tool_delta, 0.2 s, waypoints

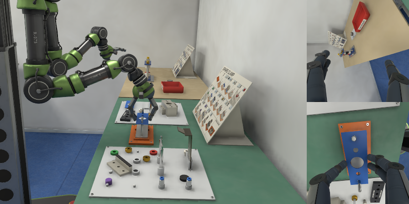R -33 396 1123, -2 100 0, -100 -2 -1, 45, tips 0 -33 145, 12 29 146, -12 29 146. L -213 256 1801, 55 50 67, -32 87 -38, 126, tips 0 75 145, 12 -74 147, -12 -74 147. Base. Camera 1282, 1 28 96, 100 -4 0

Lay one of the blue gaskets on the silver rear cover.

R500500535500500500486t500509498i500493499m500493499 L500500500 B500500500
